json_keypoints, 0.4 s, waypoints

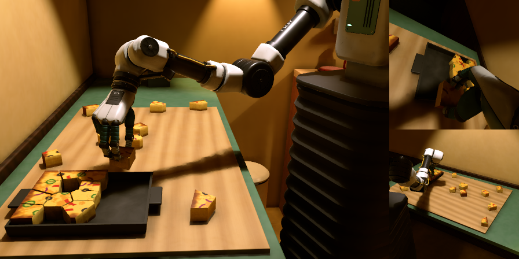R 624 -129 97, 0 0 -100, 70 71 0, 45, tips 15 13 125, 24 74 126, 6 72 125, -10 43 56, -22 42 51. Base. Camera 777 632 439, -38 -85 -36, -91 40 1
{"arm": {"points": [624.3, -129.7, 217.3, 601.2, -152.2, 97.3, 646.6, -106.2, 97.3], "thumb": [15.3, 13.2, 124.6], "index": [24.1, 73.8, 125.7], "middle": [6.4, 71.8, 125.4], "ring": [-10.1, 43.3, 55.9], "little": [-21.7, 41.7, 51.2]}, "base": [0.0, 0.0, 0.000]}

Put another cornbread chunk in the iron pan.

{"arm": {"points": [635.0, -103.8, 217.3, 620.2, -123.8, 97.2, 650.3, -83.4, 97.3], "thumb": [15.5, 22.4, 123.9], "index": [23.7, 69.1, 125.1], "middle": [6.2, 66.9, 124.2], "ring": [-10.4, 42.8, 56.0], "little": [-20.9, 40.6, 52.5]}, "base": [-0.2, -0.1, 0.000]}
